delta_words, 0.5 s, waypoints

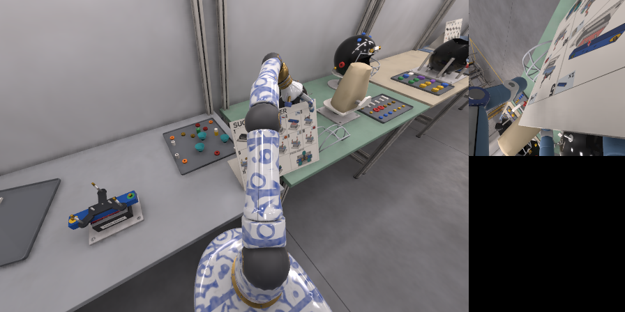R 310 425 680, 68 73 -7, -45 49 75, 56, tips 0 -37 146, 31 18 146, -31 18 146. Base. Head -30 47. Camera 657, 0 73 68, 100 0 0

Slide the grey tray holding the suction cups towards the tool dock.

R left 22 up 23 away 5 close 1t500501500i500500500m500500500 B500500500 E501501
